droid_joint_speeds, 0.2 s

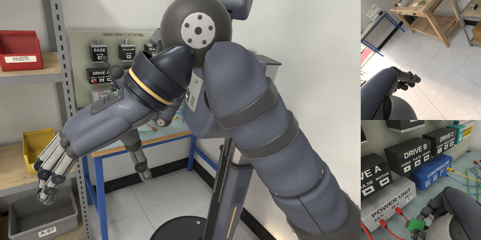R joints 13 12 21 119 -45 -109 100, 403 -540 192, 45 -44 -78, -71 -71 -1, 4, tips 15 35 124, 15 64 126, 7 45 62, -10 42 56, -22 42 51. L joints 4 83 44 112 88 -102 17, 389 470 441, 0 0 -100, -100 0 0, 96, tips 15 12 123, 21 -106 124, 4 -106 125, -13 -107 122, -28 -104 102. Torso joints 755. Base. Camera 360 731 666, -24 -86 -46, -97 22 9

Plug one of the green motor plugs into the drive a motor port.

[0.59, 0.01, 0.20, -0.56, -0.54, -0.13, 0.04, 1.00, 0.000, 0.000, 0.000, 0.000, 0.000, 0.000, 0.000, 0.000, 0.000, 0.000, 0.000, 0.000, 0.000, 0.000, 0.000, 0.00, -0.01, 0.00, 0.01, -0.01, 0.00, 0.00, 0.00, 0.000, 0.000, 0.000, 0.000, 0.000, 0.000, 0.000, 0.000, 0.000, 0.000, 0.000, 0.000, 0.000, 0.000, 0.000, 0.003, 0.000, 0.000, 0.00]
